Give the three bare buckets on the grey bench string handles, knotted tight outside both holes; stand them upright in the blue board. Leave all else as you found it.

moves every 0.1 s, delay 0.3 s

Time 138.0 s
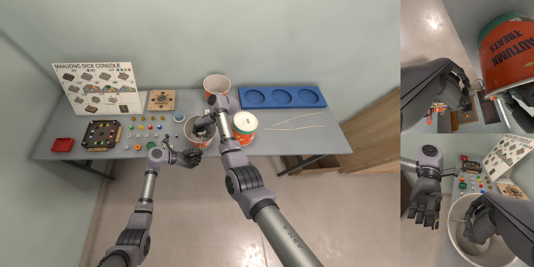C562 R501670338493591460407508535000t514543608i521549610m505545562r488543556l472540550e532618272 L502671318594478526472406518000t513457608i521451609m505455562r488457556l472460551e444651229 E500562

R513485524506508508500 L498498508
R511486525506507508500 L499498508
R511488524506507507500 L499499507
R510489522505506506500 L499499505
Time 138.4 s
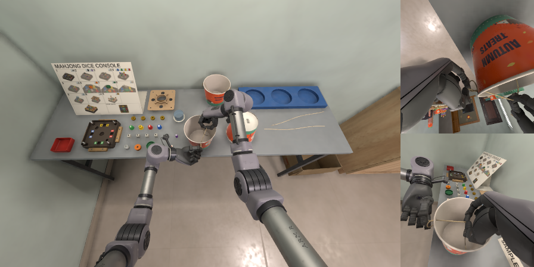C562 R507661348475593472413491548000t514543608i521549610m505545562r488543556l472540550e541620272 L502670322594477525473405516000t513457608i521451609m505455562r488457556l472460551e443649234 E500562

R508490519504505505500 L499499504
R506493515502503503500
R504495511502502502500
R503497507
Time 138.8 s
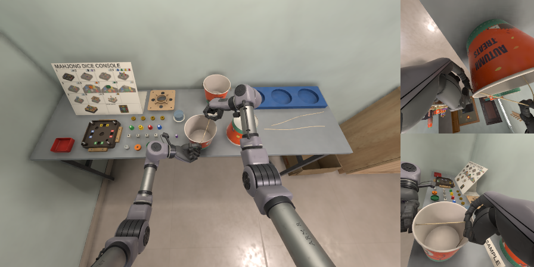C562 R511656358464592482419478555000t514543608i521549610m505545562r488543556l472540550e547617276 L501669325594477525473405516000t513457608i521451609m505455562r488457556l472460551e443648236 E500562

R502498504
hold
hold
hold
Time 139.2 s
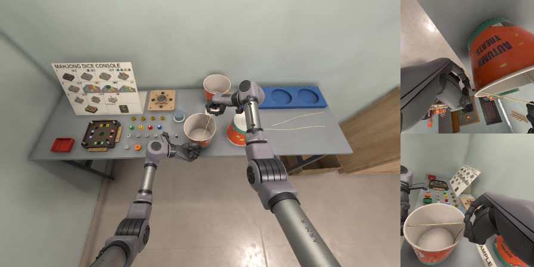C562 R513654362461591485421475556000t513543609i521549610m505545562r488543556l472540550e548614277 L501669325594477525473405516000t513457608i521452609m505455562r488457556l472460551e443648236 E500562

hold
hold
hold
R501499502
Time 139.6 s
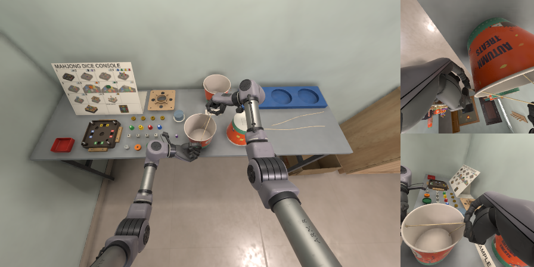C562 R513654362461591486421475556000t513543609i521549609m505545562r488543556l472540550e548614278 L501669325594477525473405516000t513456608i521452609m505455562r488457556l472460551e443648236 E500562

R502498504
hold
R501498502
hold
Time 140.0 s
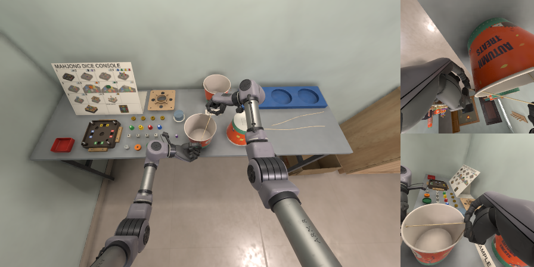C562 R513654363461591485421475556000t513543609i521549610m505545562r488543556l472540550e548613278 L501669325594477525473405516000t513456608i521452609m505455562r488457556l472460551e443648236 E500562

hold
hold
R501498503
R502497504
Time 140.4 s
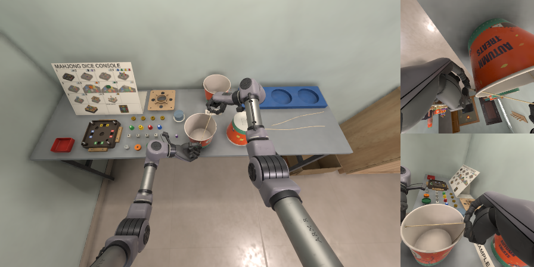C562 R513653363461591485421475556000t513543609i521549610m505545562r488543556l472540550e549612279 L501669325594477525473405516000t513457608i521452609m505455562r488457556l472460551e443648237 E500562

R502497504
Li499509494
hold
Lt504491495
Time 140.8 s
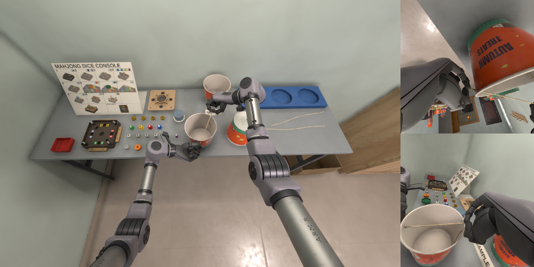C562 R514653364461591485421475556000t513543609i521549610m505545562r488543556l472540550e549611280 L501669325594477525473405516000t513456608i521452609m505455562r488457556l472460551e443648237 E500562

Li499509493
Lt504490495
hold
hold
